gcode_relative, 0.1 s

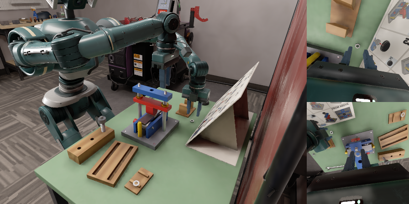R 516 -3 240, 0 0 -100, -1 -100 0, 19. L 585 157 56, 0 0 -100, 100 9 0, 34. Base. Camera 827 -573 522, -47 74 -49, 84 54 1

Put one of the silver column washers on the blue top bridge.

T1 G91 G1 X0.1 Y0.7 Z-4.4 A0.0 B0.0 C0.0 S13.5
